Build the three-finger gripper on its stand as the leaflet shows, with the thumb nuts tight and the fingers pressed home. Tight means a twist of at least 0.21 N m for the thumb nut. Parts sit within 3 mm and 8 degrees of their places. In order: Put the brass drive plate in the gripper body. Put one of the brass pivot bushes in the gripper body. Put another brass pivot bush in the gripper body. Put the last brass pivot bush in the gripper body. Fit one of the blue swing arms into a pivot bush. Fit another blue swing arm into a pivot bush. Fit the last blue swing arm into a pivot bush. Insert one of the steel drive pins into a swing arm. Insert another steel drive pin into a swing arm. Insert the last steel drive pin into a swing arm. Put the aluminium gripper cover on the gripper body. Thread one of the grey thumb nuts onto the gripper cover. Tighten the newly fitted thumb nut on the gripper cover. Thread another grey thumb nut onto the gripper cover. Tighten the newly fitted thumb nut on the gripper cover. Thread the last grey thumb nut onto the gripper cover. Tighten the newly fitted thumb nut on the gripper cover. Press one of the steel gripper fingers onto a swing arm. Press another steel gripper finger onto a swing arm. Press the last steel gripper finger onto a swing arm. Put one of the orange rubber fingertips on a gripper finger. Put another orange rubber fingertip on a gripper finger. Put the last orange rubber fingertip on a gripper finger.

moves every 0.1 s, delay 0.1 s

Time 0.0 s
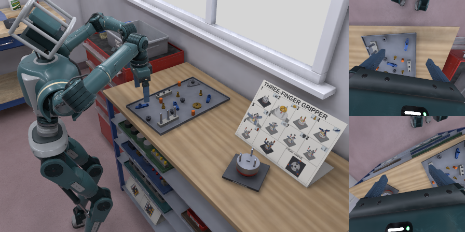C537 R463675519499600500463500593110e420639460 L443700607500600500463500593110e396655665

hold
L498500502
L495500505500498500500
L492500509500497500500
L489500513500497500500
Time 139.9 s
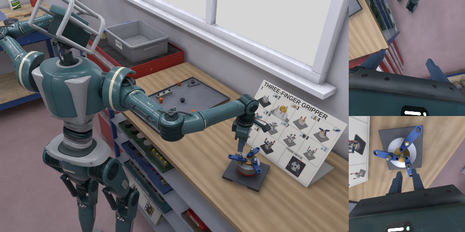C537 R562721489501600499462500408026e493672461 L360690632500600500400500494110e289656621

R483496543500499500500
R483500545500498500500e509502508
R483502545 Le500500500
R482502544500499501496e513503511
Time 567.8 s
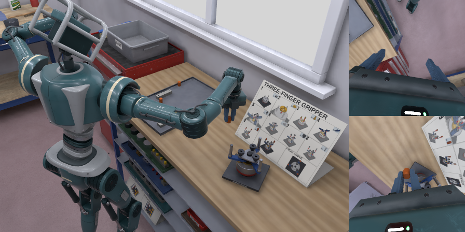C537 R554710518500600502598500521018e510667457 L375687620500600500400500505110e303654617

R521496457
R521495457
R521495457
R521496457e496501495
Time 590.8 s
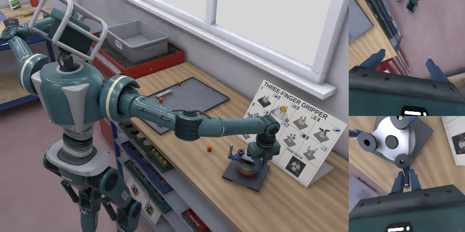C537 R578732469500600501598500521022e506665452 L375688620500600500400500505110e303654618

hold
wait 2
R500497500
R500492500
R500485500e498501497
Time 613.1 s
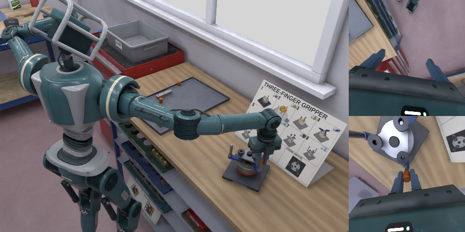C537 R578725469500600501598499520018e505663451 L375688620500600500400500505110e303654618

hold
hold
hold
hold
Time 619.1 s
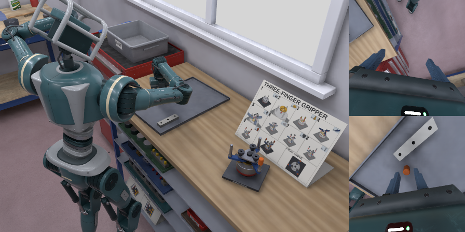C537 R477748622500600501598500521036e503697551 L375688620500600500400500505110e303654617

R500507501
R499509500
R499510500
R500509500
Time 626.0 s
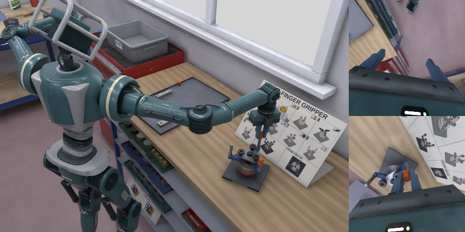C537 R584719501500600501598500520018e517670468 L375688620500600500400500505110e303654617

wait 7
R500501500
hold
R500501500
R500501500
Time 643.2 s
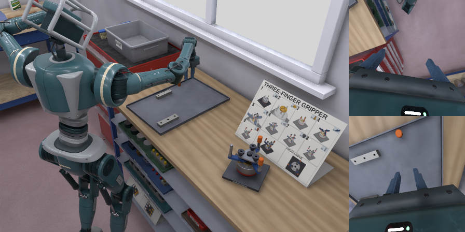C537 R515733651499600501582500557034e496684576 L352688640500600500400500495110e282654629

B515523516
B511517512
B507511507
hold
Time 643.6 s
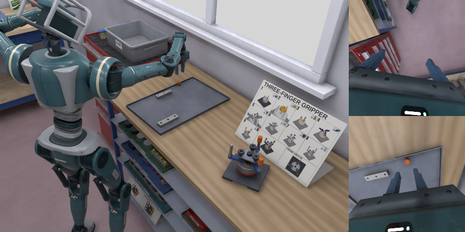C537 R504733666500600500580500561034e487684593 L342688648500600500400500491110e271654635

hold
hold
hold
hold
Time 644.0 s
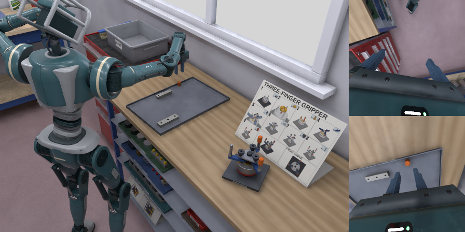C537 R504733666499600501579500561034e486684594 L341687648500600500400500491110e269654635

hold
hold
hold
R500502500
R500505500
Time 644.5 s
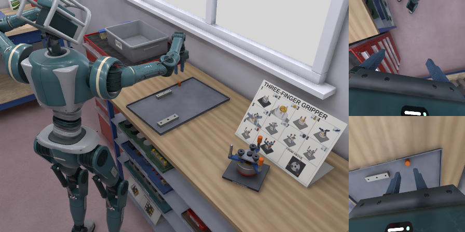C537 R503733667499600501579500561034e486684594 L341688648500600500400500491110e269654635

R500509501
R500513501500500500496
R500518501
R500522501
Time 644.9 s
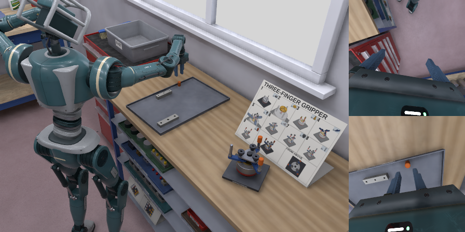C537 R503736667499600501579500561032e485686594 L341688648500600500400500491110e269654635

R500524501
R500523501
R500520501501500500500
R500515501
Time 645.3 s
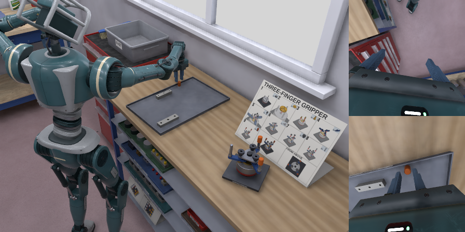C537 R503748667499600501579500561030e483690595 L341688648500600500400500491110e269654635

R500510501
R500506500
hold
hold
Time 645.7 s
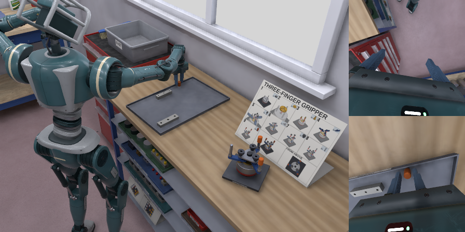C537 R503752668499600501579500561030e482692596 L341688648500600500400500491110e269654635

R500500500
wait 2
R501503500
R502505500
R502507499
R501506499
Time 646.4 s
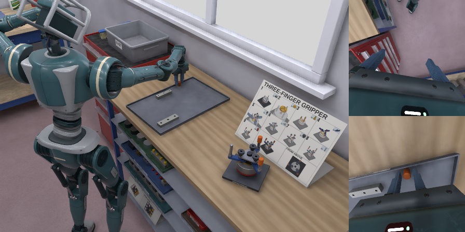C537 R504753668499600501579500561030e482692596 L341688648500600500400500491110e269654635

R500504500
hold
hold
R500500500500500500484
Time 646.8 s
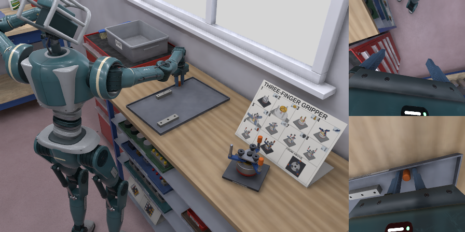C537 R504755667499600501579500561030e481693596 L341688648500600500400500491110e269654635

hold
hold
hold
hold
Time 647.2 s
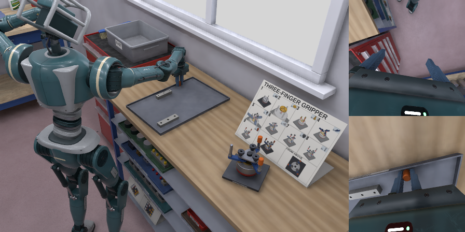C537 R504755667499600501579500561018e481693596 L341688648500600500400500491110e269654635

hold
R500496500
R500492500
R501485500
R501478500
R501469499
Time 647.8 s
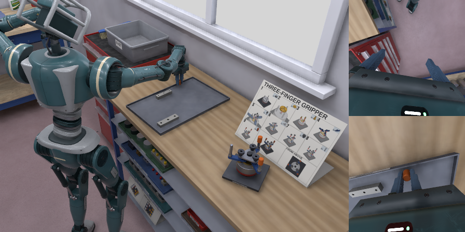C537 R504751668499600501579500561018e482691596 L341688648500600500400500491110e269654635

R501461497
R501457494
R503458488
R507465475
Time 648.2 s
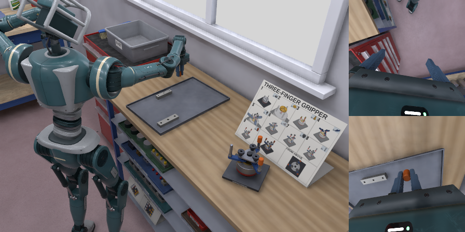C537 R505735666500600502579499561018e487685593 L341688648500600500400500491110e269654635

R511475463
R513487456499501501500
R514494454499502501500
R515497455500503500500
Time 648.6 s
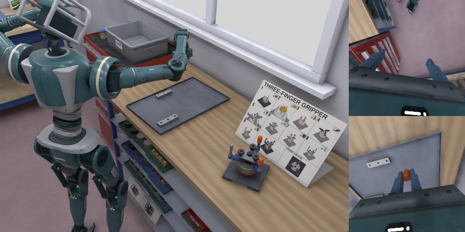C537 R509723652500600502580499560018e497683578 L341688648500600500400500491110e269654635

R514498455500504500500
R513497454499504501500
R512496453499504501500
R512496454499504501500
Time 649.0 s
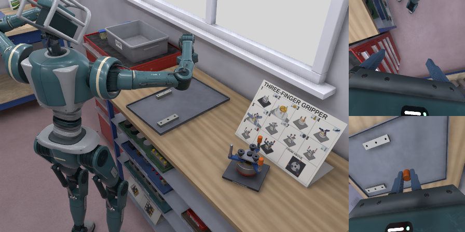C537 R514722634500600502582499557018e505683558 L341688648500600500400500491110e269654635

R512496454499504500500
R513495454500504500500
R513495453500504501500
R514496453500504501500
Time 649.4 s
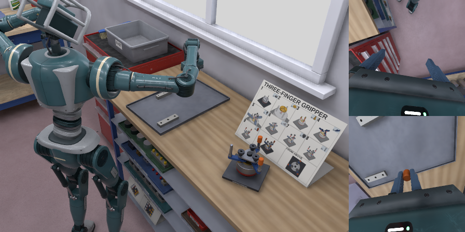C537 R520719611500600501586499551018e507678537 L341688648500600500400500491110e269654635

R514496453500504500500
R513496453499504500500
R513496454499504500500
R513496454500504500500
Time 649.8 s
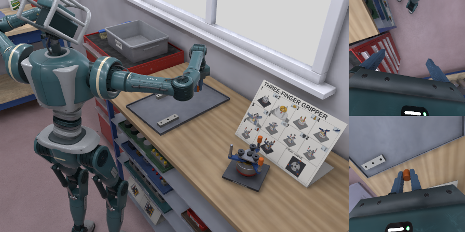C537 R526717589500600501589500545018e503669518 L341688648500600500400500491110e269654635

R513496453500504500500
R513495453500504500500
R514494454500505500500
R514495454500505500500
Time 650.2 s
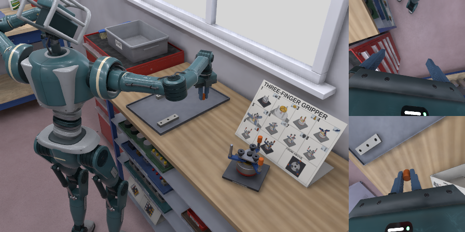C537 R531716569500600501592499540018e495659502 L341688648500600500400500491110e269654635

R514496455499504500500
R514496454499504500500e483494481
R514496452500504500500
R513495453500504501500
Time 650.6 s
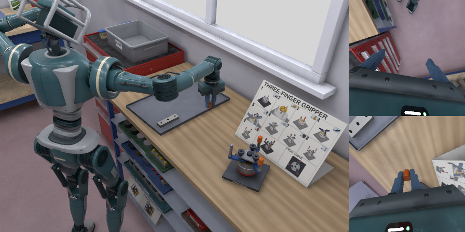C537 R537714548500600501594500533018e487654493 L341688648500600500400500491110e269654635

R512495454499504500500
R513495454499504500500
R514494454500504500500
R513495453500504500500
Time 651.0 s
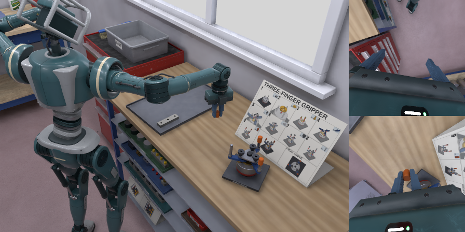C537 R543711527500600501596500528018e480652487 L341688648500600500400500491110e270654635

R513495453500504500500e494503493
R514495454499503500500
R514496455499502500500
R512500458
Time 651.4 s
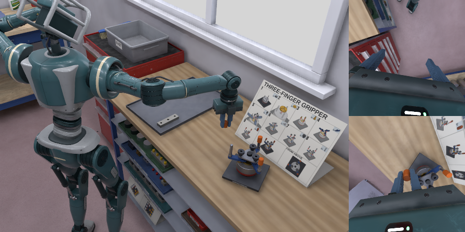C537 R549709506499600502598500522018e477652484 L341687648500600500400500491110e269653635

R510506464
R507514477
R503520491
R501517499
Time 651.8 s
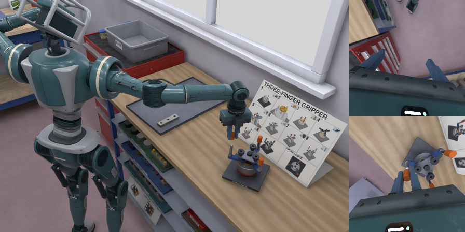C537 R553712491499600501598500521018e478654484 L341688648500600500400500491110e269653635

R500510501
R500505500
hold
hold
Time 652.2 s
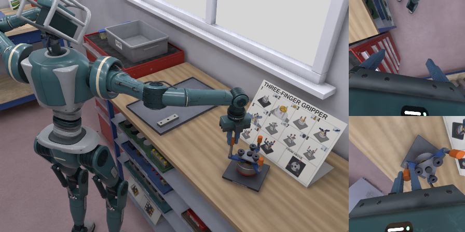C537 R553717490499600501598500521018e479656484 L341688648500600500400500491110e269653635

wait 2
R499501500
R499503499500501499500
R500504499
R499504500501500500500
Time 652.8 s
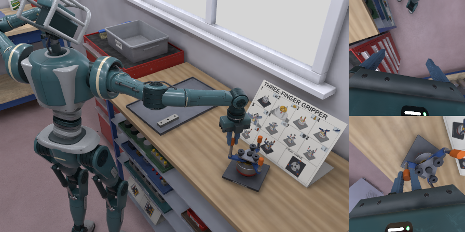C537 R553718490500600501598500521018e478656484 L341688648500600500400500491110e269653635

hold
R500501500
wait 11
R500501500
hold
R500502499
hold
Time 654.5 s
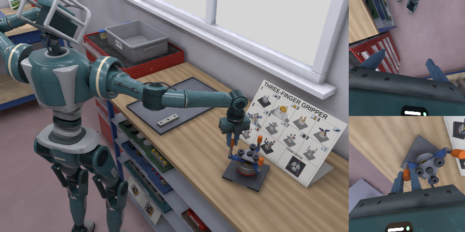C537 R553719490500600502598499521018e478657484 L341688648500600500400500491110e269653635

hold
R500503500
hold
R500500499
R501500499
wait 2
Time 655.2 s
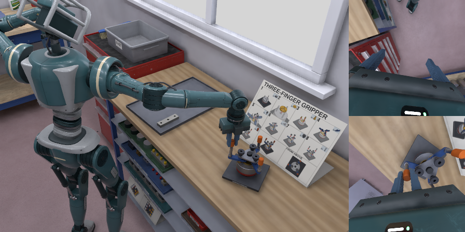C537 R553719490500600502598499521018e478657484 L341688648500600500400500491110e269653635

hold
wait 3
R499501501
hold
hold
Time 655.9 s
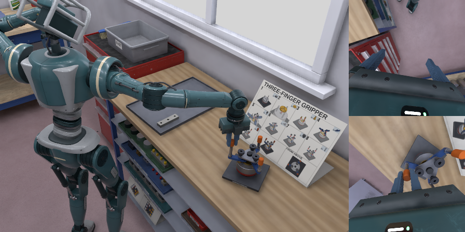C537 R553719490500600502598499521018e478657484 L341688648500600500400500491110e269653635

hold
R501500500
hold
R500501500
hold
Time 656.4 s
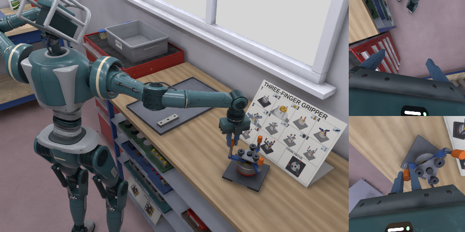C537 R553719490500600502598500521018e478657484 L341688648500600500400500491110e269653635

R500501500
R500502500
hold
R500501499
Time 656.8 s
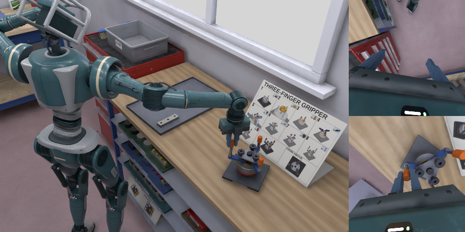C537 R553720490500600502598499521018e478657484 L341688648500600500400500491110e269653635

R500501499
hold
R500501500
hold
R500502500
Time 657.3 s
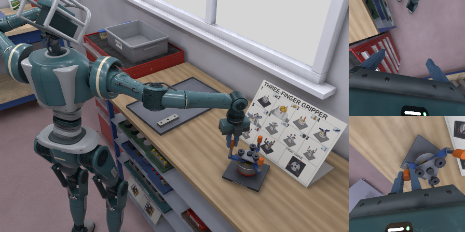C537 R553720490500600502598499521018e478657484 L341688648500600500400500491110e269653635

R500502500
R500502500
R500502501
R500502501
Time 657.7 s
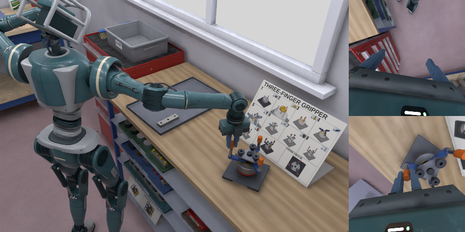C537 R553721490500600502598499521018e478657484 L341688648500600500400500491110e269653635

R500502500
R500503500
R500503500
R500502500
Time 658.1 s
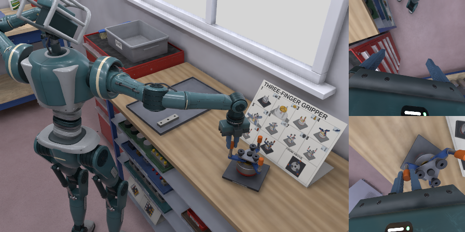C537 R553722490500600502598499521018e479658484 L341688648500600500400500491110e269653635

R500502500
R500503500
R500503500
R500502500
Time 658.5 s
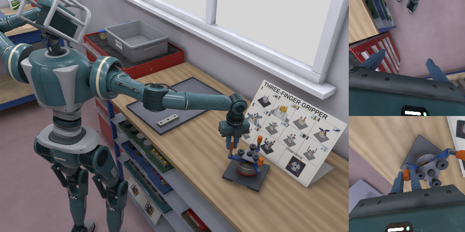C537 R553723490500600502598499521018e479658484 L341688648500600500400500491110e269653635

hold
R500501499
hold
hold
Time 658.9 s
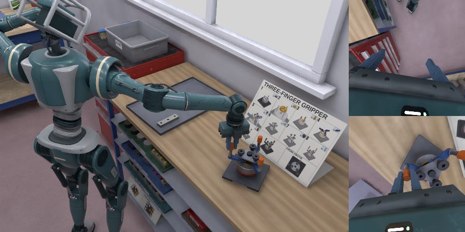C537 R553724490500600502598499521018e479658484 L341688648500600500400500491110e269653635

R500501500
hold
R500501500
R500502500
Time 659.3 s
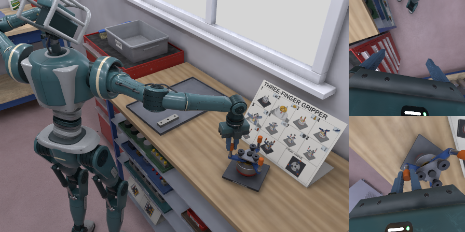C537 R553724490500600502598499521018e479658484 L341688648500600500400500491110e269653635

hold
R500500500
hold
hold
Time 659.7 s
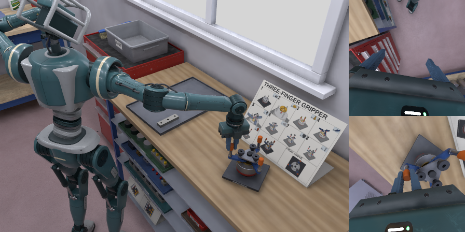C537 R553724490500600502598499521018e479658484 L341688648500600500400500491110e269653635

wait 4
R500501499
hold
hold
R500502500
hold
